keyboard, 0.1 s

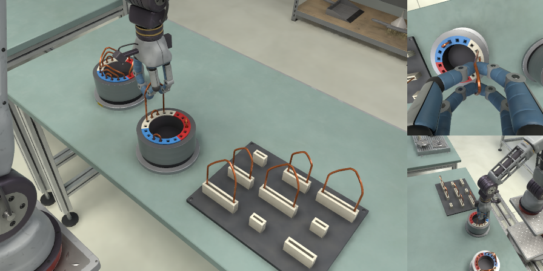R -115 607 765, -1 100 -4, -63 2 78, 0, tips 18 -5 145, 18 6 144, -18 4 144, -18 -4 144. Base. Camera 1636, 1 71 71, 100 -1 0

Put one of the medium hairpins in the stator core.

> f1 middle 0 -1 0
